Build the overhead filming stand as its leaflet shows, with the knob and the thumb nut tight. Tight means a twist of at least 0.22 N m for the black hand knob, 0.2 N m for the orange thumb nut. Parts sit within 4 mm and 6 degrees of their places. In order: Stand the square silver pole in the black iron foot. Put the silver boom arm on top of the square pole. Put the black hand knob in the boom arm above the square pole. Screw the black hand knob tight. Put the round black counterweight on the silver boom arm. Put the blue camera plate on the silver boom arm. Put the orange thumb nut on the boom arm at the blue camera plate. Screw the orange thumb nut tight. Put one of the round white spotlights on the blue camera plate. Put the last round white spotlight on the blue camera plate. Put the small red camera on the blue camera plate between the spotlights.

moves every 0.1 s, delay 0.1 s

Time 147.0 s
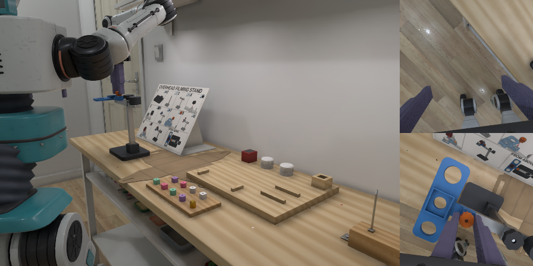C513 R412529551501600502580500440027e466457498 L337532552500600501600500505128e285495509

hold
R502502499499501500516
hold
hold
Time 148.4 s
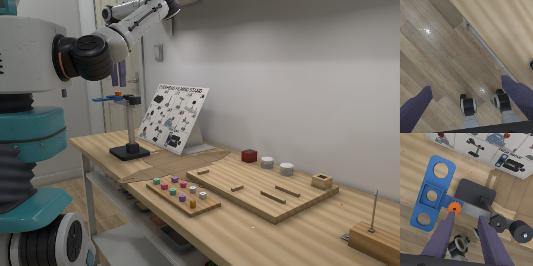C513 R421519538501600502571500429068e476454487 L337532552500600501600500505128e285495509

R548501460499522500500
R550506463499523500500
R550510467499522500500
R551513470499522500500e533542463
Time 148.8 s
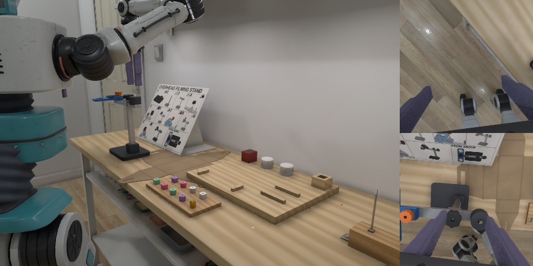C513 R440520524501600502547501412072e494464468 L338532552500600501600500505128e285495509

R553514472499523500500e529550465
R553515472499523500500e522555467
R547516473499521499500e515555471
R530512483498514499500e507537484
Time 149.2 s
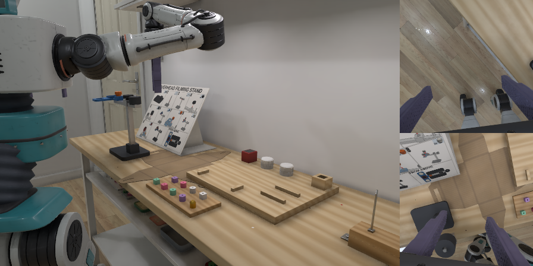C513 R462526512500600502515502401072e505488453 L338532552500600501600500505128e284495509

R514506493498507499500
R509503496499504499500
R508503496500503499500e500506496
R507504497500503499500e500505496
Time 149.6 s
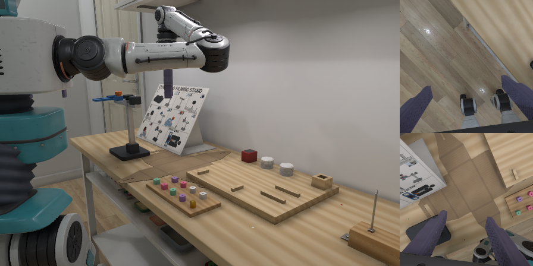C513 R469529508500600501503501400072e505494450 L337532552500600501600500505128e285495509

R507503497500503499500
R507503496500503500500
R507503496499503500500
R507503497500503500500
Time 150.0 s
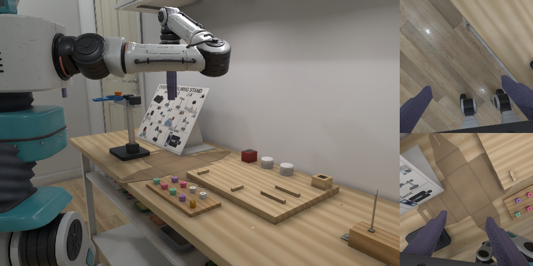C513 R473530507500600501499501400072e506496448 L338532552500600501600500505128e284495509

R506503498500503500500
R506502497500503500500
R507502497500503500500
R507503497500502500500
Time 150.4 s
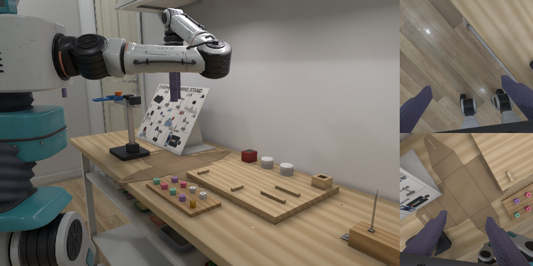C513 R476531505500600500493500400072e506497445 L338532552500600501600500505128e284495509

R507503497500502500500
R506503497500503499500
R512506494500506500500
R531514483500513500500e499508468
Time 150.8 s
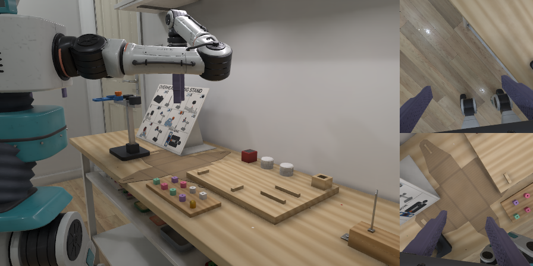C513 R479533504501600501489501401072e506499441 L338532552500600501600500505128e284495509

R548520474500519500500
R553520473500518500500
R552520476500513500500
R552521478500507499500e491519478
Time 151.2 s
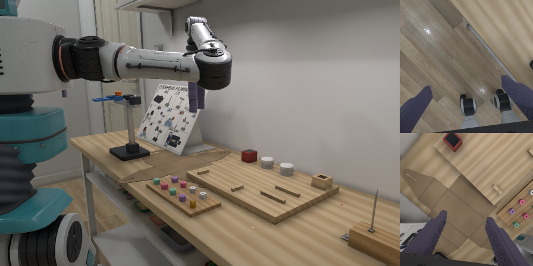C513 R500541494500600501465500406072e503505424 L338532552500600501600500505128e285495509

R552522479500503499500e492522486
R552524481e494519491
R552526483
R552526487e498510501
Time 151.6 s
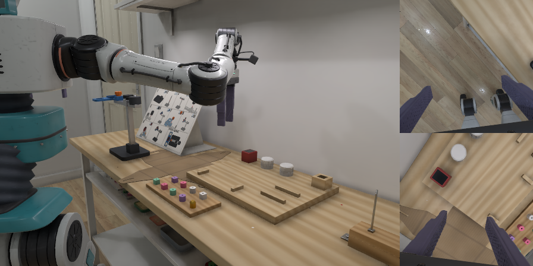C513 R526553484499600500460500408072e500513419 L338532552500600501600500505128e285496509

R550527490e500506507
R548528495e503502511
R544527500e504502517
R533524506
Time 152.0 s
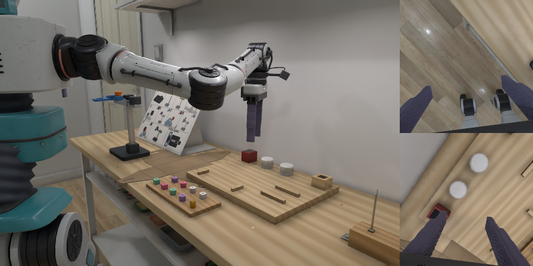C513 R545564480499600500460500408072e501514424 L338532552500600501600500505128e285495509

R522518510
R511509507
hold
hold
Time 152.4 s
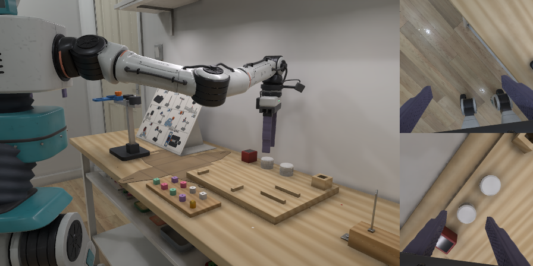C513 R553570483500600500460500408072e503513428 L338532552500600501600500505128e285495509

hold
hold
R499510500500500500488e499509499
R498520500
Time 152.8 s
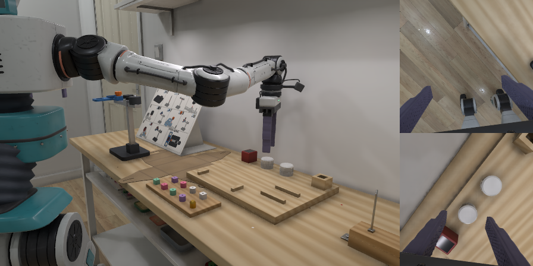C513 R553570483501600500461501408072e502515428 L337532552500600501600500505128e285496509

R499522500
R500519501
R499518499
R499515499
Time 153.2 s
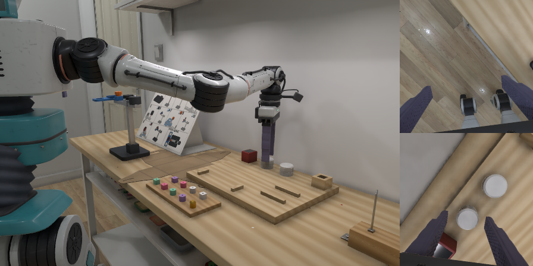C513 R552580483500600500461500408060e502517427 L338532552500600501600500505128e285496509

R500509500
hold
hold
hold
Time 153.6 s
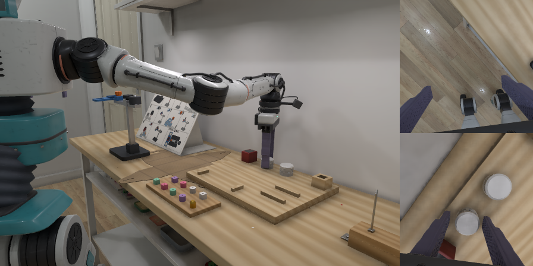C513 R552583483500600500461500408060e501518427 L338532552500600501600500505128e285496509

R500500500500500500460
R500500500500500500460
R500500500500500500460
R500500500500500500460
R500500500500500500490
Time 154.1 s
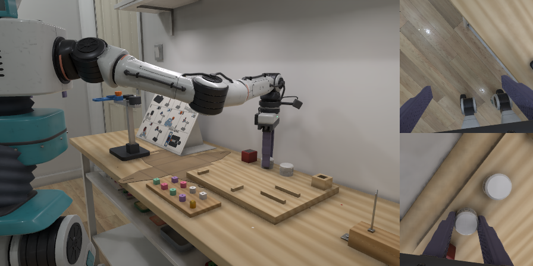C513 R552583483500600500461500408040e501518427 L338532552500600501600500505128e285496509

R500500500500500500490
R499493500500500500490
R499481499
R500473499
R501471501
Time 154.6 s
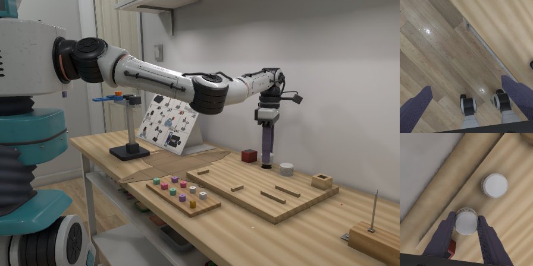C513 R552574483500600501460501408040e502517427 L338532552500600501600500505128e285496509

R500474501
R499479500e502493500
R499486499e502494499
hold
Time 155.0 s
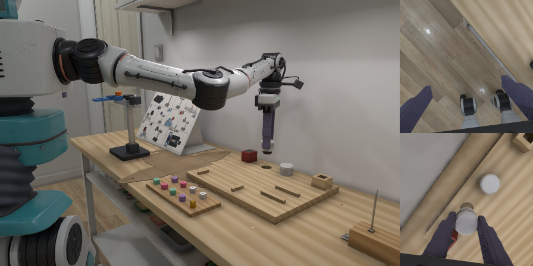C513 R552566483501600500461501408040e503515428 L338532552500600501600500505128e285496509

hold
R500500500
hold
R490496504500499500500
R472490511500497500500
